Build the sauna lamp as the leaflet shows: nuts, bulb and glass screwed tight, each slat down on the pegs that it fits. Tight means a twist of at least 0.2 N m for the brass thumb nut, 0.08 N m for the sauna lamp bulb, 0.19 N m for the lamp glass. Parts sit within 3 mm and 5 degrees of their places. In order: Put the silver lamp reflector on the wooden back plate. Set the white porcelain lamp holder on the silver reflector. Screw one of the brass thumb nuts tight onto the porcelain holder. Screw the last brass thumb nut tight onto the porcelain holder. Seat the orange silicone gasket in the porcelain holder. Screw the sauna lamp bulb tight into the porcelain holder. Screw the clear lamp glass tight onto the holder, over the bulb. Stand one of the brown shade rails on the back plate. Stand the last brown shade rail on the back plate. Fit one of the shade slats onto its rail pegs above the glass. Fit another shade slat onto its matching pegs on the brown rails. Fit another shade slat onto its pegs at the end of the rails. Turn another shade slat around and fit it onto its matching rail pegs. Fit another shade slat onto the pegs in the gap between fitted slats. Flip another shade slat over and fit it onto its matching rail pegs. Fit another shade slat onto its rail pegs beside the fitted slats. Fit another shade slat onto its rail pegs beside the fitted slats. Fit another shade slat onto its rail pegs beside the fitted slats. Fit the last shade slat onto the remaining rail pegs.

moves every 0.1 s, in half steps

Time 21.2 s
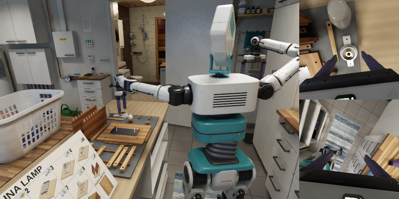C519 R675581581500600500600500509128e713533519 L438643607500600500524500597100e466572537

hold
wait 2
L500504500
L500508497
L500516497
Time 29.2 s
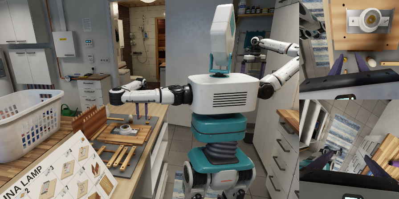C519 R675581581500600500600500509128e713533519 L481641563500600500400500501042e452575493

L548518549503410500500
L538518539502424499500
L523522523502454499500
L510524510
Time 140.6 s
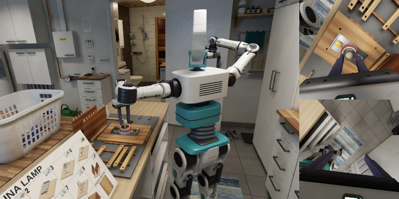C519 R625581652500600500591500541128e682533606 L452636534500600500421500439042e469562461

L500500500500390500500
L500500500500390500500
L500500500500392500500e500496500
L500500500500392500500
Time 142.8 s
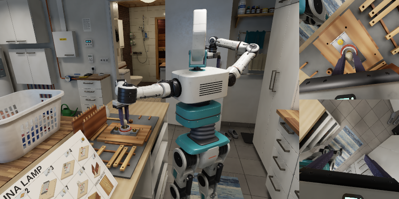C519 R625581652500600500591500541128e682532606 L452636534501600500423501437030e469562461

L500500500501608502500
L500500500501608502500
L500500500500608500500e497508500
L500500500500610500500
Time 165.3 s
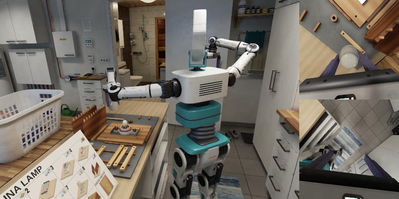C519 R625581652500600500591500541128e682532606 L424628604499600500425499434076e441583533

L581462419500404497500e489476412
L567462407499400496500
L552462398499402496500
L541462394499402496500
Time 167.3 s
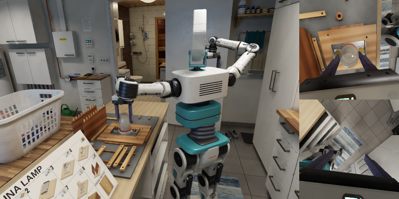C519 R625581652500600500591500541128e682532606 L452631534500600500598500478074e471556462

hold
hold
hold
hold
hold
L500500500500500500496
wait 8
L500502500
L500508500
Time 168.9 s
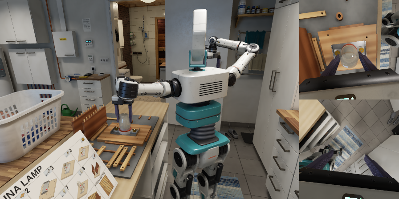C519 R625581652500600500591500541128e682532606 L452632534500600500598500478074e471556462

L502512499
L502508499
hold
hold
L500502500500548500500
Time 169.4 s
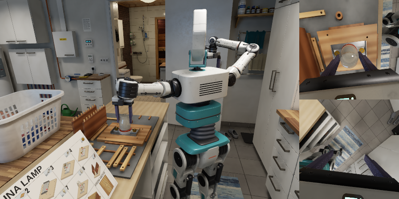C519 R625581652500600500591500541128e682532606 L452633534500600500598500478074e470556462

L500502500500596500500
L500502500500612500500e496516498
L500502500500612500500
L500502500500612500500
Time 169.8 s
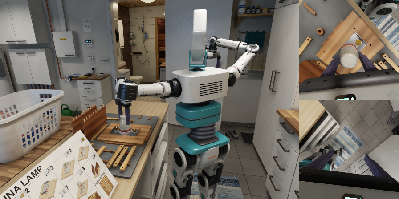C519 R625581652500600500591500541128e682532606 L452633534500600500552500415074e470558462

L500502500500612500500e497512500
L501502502500612500500
L501502502500612500500
L502502499500612500500e499512498
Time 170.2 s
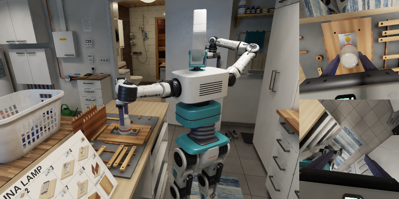C519 R625581652500600500591500541128e682532606 L452633534500600500468500405074e469560462

L502502499500612500500
L502502499500612500500
L502500499500612500500e499510498
L502500499500612500500
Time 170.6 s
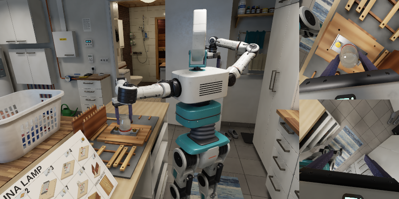C519 R625581652500600500591500541128e682532606 L452633534500600500407500463074e469563461

L502500499500612500500
L502500499500612500500e499510498
L502500499500612500500
L502500499500612500500
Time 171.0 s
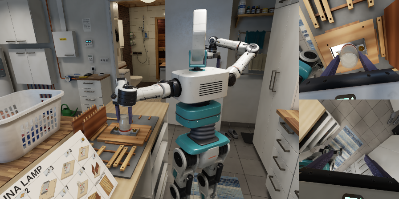C519 R625581652500600500591500541128e682532606 L452633534500600500412500547074e469564461

L502500499500612500500e500508500
L502500499500612500500
L502500499500612500500
L500500500500612500500e497510500
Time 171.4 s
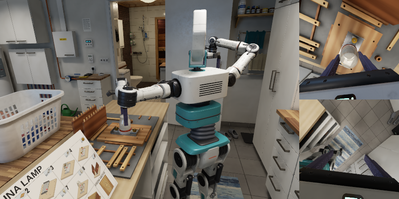C519 R625581652500600500591500541128e682533606 L452634534500600500479500598074e469566461

L500500500500612500500
L500500500500612500500
L500500500500612500500e498510501
L500500500500612500500
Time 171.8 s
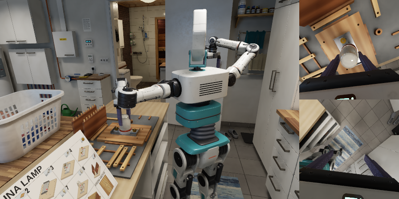C519 R625581652500600500591500541128e682532606 L452634534500600500561500579074e469568461

L500500500500604500500
L500500500500564500500
L500500500500522500500
hold
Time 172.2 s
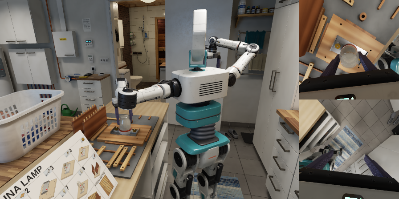C519 R625581652500600500591500541128e682532606 L452634534500600500592500540074e469568461

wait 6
L498502501500500500514
L498502501500500500513
hold
L500500500
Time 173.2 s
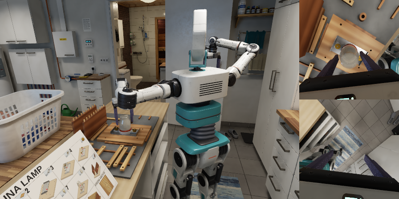C519 R625581652500600500591500541128e682532606 L452634534500600500592500540087e468568461

L502500499500474500500
L500500500500430500500e498502501
L500500500500400500500
L500500500500392500500
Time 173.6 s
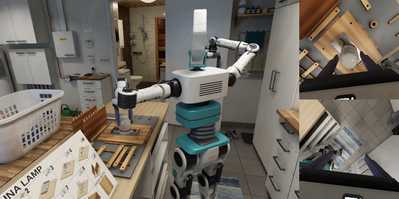C519 R625581652500600500591500541128e682532606 L452634534500600500564500577087e468568461

L500500500500392500500e498496501
L500500500500392500500
L500500500500392500500
L500500500500390500500e500496500
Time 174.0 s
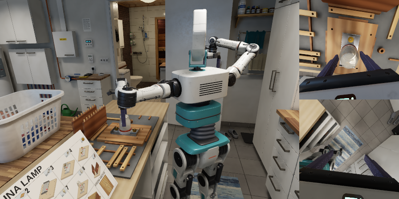C519 R625581652500600500591500541128e682532606 L452634534500600500486500599087e468566461

L500500500500390500500
L500500500500392500500
L500500500500392500500e502494499
L500498500501392502500
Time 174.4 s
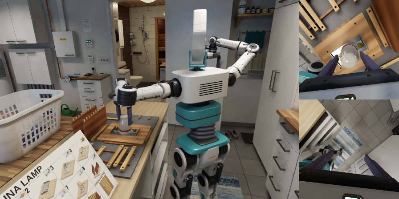C519 R625581652500600500591500541128e682532606 L452634534500600499417500555087e468565461

L500498500501392502500
L500500500500392500500e500496500
L501502502500392500500
L500500503500392500500
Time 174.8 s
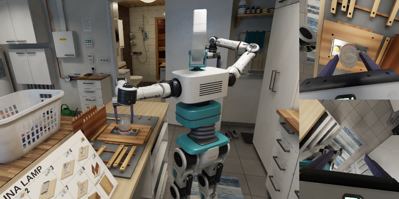C519 R625581652500600500591500541128e682532606 L452634534500600500403500475087e469563461

L500500500500392500500e502494499
L500500500500392500500
L500500500500416500500
L500500500500460500500
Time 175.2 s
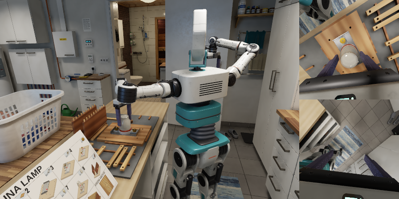C519 R625581652500600500591500541128e682532606 L452634534500600500448500415087e469561462

hold
hold
L500500500501502502486
hold
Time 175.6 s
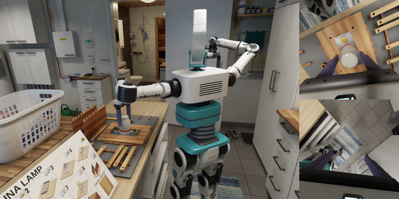C519 R625581652500600500591500541128e682532606 L452634535500600500451500413087e469561462

L500500500500500500500
hold
L500500500500508500500
L500500500500548500500e499508498
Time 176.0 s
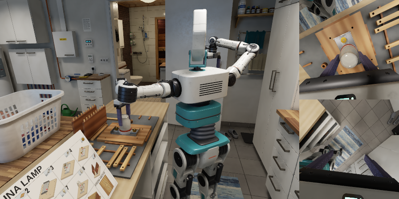C519 R625581652500600500591500541128e682532606 L452634534500600500449500414076e469561461

L500500500500588500500
L500500500500606500500
L500500500500610500500e497510500
L500500500500610500500
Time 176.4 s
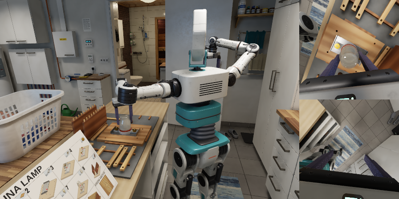C519 R625581652500600500591500541128e682532606 L452634534500600500404500473076e469563461

L500500500500610500500
L500500500500608500500e496510501
L500500500500608500500
L500500500500610500500
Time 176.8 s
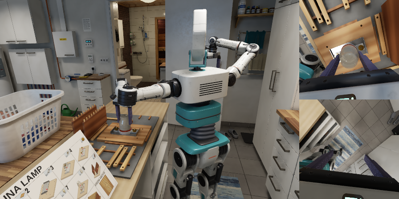C519 R625581652500600500591500541128e682532606 L452634534500600500416500554076e469565461

L500500500500610500500e497508502
L500500500500610500500
L500500500500610500500
L500500500500610500500e497508502
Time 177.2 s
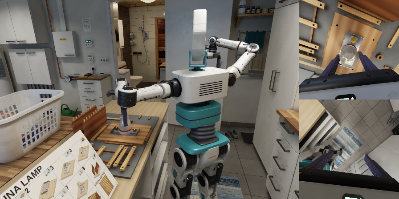C519 R625581652500600500591500541128e682532606 L452634534500600500485500599076e469566461

L500500500500608500500
L500500500500608500500
L500500500500610500500e498508501
L500500500500610500500
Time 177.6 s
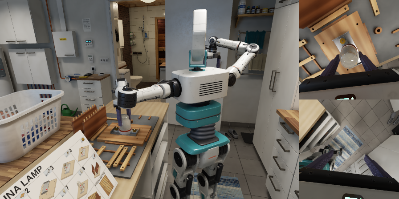C519 R625581652500600500591500541128e682533606 L452634534500600500564500577076e468567461

L500500500500602500500
L500500500500562500500
L500500500500520500500
hold
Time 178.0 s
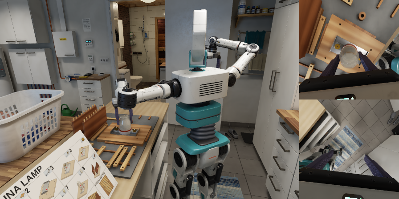C519 R625581652500600500591500541128e682533606 L452635534500600500593500537076e468568461

hold
L500500500500500500511
hold
hold
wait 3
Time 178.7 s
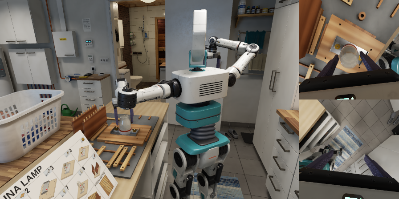C519 R625581652500600500591500541128e682533606 L452634534500600500593500537087e468568461

L500500500500474500500e498506501
L500500500500430500500
L500500500500402500500
L500500500500392500500e500496500
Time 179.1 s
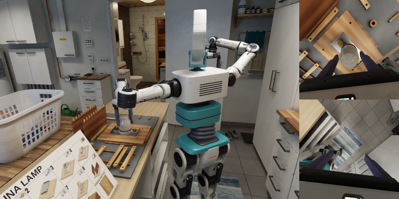C519 R625581652500600500591500541128e682533606 L452634534500600500567500574087e468567461

L500500500500392500500
L500500500500392500500
L500500500500392500500e500496500
L501500502500392500500
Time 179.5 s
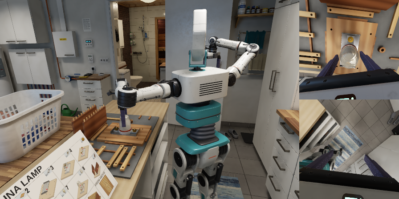C519 R625581652500600500591500541128e682532606 L452635534500600500489500599087e468566461

L501500502500392500500
L500500500500392500500e502496499
L500500500500392500500
L500500500500392500500
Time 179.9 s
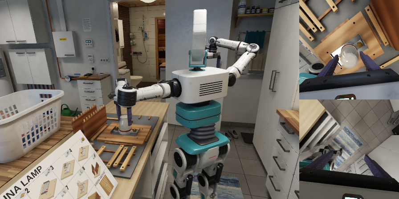C519 R625581652500600500591500541128e682532606 L452635534500600500419500558087e468565461

L500500500500392500500e502496499
L498500501501392502500
L498500501500392500500
L500500500500392500500e500494500
